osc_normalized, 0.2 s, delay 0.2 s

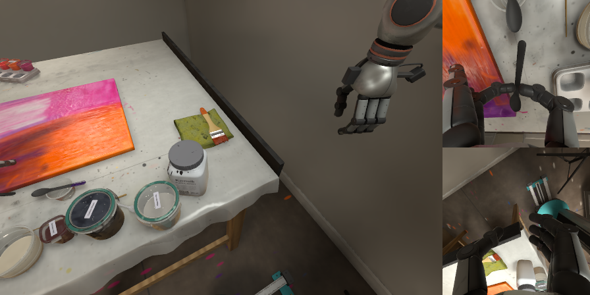R 499 -297 203, 0 0 -100, -99 -10 0, 44, tips 0 -32 145, 23 30 146, 0 30 146, -23 30 146. L 352 590 71, 16 3 -99, -98 -11 -16, 3, tips 0 12 127, 23 -91 139, 0 -9 130, -23 -84 142. Base. Camera 128 1 517, 66 1 -75, 1 -100 0

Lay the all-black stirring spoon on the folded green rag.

[0.000, 0.000, 0.000, 0.000, 0.000, 0.000, 0.30, 0.000, 0.000, 0.000, 0.000, 0.000, 0.000, 0.000, 0.000, 0.000, 0.000, 0.000, 0.000, 0.134, -0.218, 0.177, -0.014, -0.008, 0.049, 1.00, 0.000, 0.000, 0.000, 0.000, 0.000, 0.000, 0.000, 0.000, 0.000, 0.000, 0.000, 0.000, 0.000, 0.000, 0.000]
